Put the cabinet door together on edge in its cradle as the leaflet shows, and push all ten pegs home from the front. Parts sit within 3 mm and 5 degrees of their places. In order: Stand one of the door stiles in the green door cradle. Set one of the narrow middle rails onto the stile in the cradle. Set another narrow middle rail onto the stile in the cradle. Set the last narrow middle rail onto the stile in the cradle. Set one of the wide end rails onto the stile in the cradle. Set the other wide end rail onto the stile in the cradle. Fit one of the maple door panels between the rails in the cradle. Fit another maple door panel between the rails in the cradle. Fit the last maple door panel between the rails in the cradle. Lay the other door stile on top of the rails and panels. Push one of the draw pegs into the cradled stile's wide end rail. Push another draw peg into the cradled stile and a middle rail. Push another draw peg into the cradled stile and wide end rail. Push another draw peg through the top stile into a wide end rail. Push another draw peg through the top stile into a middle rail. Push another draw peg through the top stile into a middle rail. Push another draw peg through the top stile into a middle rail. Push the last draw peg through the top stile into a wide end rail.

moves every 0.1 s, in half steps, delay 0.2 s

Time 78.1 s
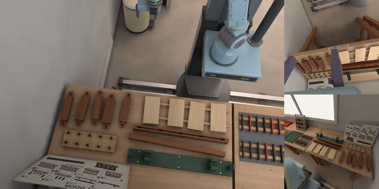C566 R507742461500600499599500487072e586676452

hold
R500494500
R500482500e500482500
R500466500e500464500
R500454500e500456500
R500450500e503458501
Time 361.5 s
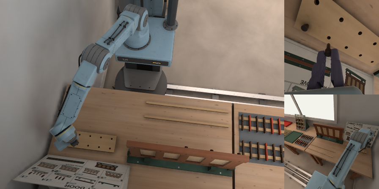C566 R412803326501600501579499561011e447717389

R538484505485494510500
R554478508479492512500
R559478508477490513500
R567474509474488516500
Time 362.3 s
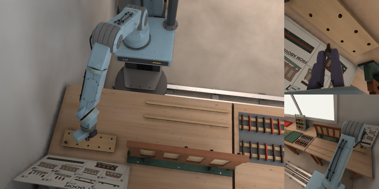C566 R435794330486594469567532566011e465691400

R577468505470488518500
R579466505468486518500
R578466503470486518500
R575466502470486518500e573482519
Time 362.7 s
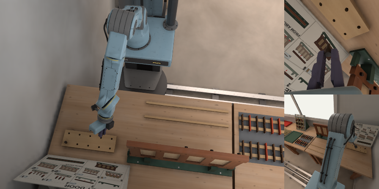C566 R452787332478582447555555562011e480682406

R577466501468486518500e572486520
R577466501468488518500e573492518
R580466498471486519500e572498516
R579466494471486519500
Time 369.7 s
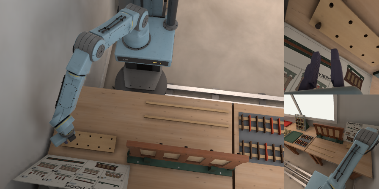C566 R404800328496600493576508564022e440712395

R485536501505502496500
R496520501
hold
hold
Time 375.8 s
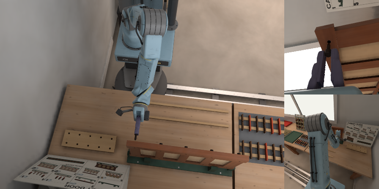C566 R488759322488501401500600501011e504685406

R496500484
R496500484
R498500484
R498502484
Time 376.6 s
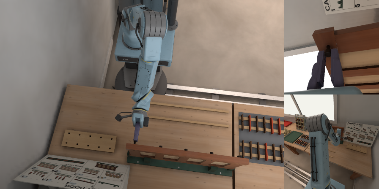C566 R487758315487503401501600503011e503687404

hold
R499502498
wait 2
R499502496502500499500
R499500492504500499500
R498500490506500498500
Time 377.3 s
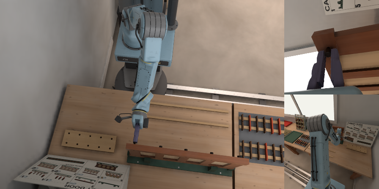C566 R487758314487503401501600503011e503687404

R498500490506500500500
R499500492
R499498492502500499500
R498498494502500499500
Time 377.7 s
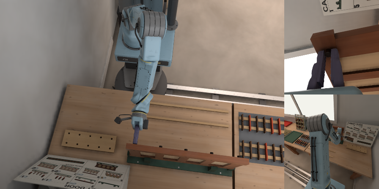C566 R487758312487507401502600507011e503686404

hold
hold
R500500500498500501500
R500500506496500500500
R501502508496500500500
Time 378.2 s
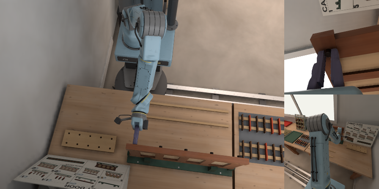C566 R487758312487508401502600508011e503686405

R502502510496502501500
R501502508496502501500
hold
R501500502
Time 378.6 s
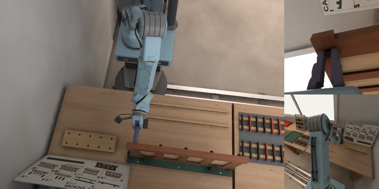C566 R487758314487504401501600504011e503687404

R501500502500500500500
hold
hold
R499500498500500500514
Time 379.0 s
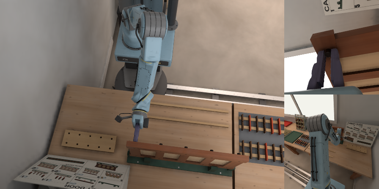C566 R487759314487504401501600503011e503687404

R499500498500500500510
hold
R500500500
hold
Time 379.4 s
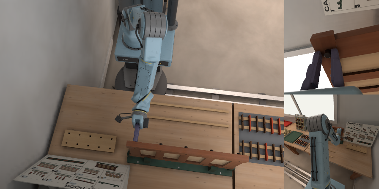C566 R487759314487504401501600503022e503687404

hold
R500504500
R501506502
R502504512
R503500526500500500540
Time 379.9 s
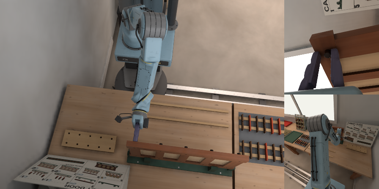C566 R487759314487504401501600503022e504687404

R502496544500500500540
R496488559500500500540
R480474565500500500540
R463460567500500500528
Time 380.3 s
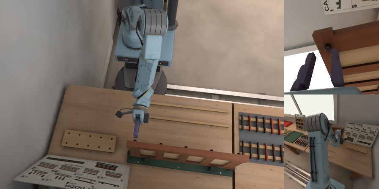C566 R487758323487504401501600503044e503684408

R454456560
R455458551
R465466537
R477478524
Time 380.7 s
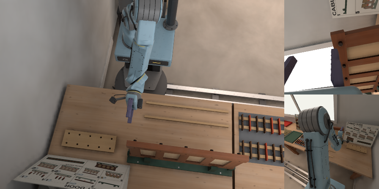C566 R478750336487503401501600503072e497674418

R489490511
hold
hold
hold
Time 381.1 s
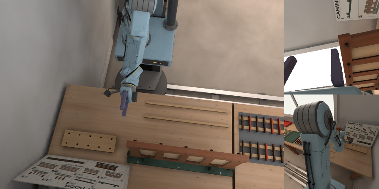C566 R475747340487503401501600503072e495671421

hold
hold
hold
hold
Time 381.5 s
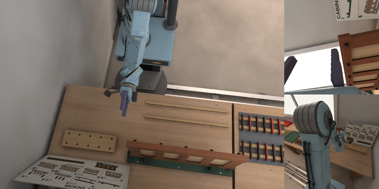C566 R475747340487503401501600503072e495671421

hold
hold
hold
hold
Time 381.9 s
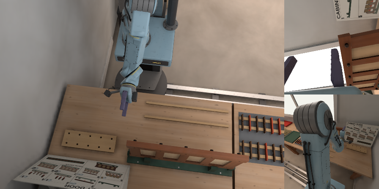C566 R475747340487503401501600503072e495671421

done
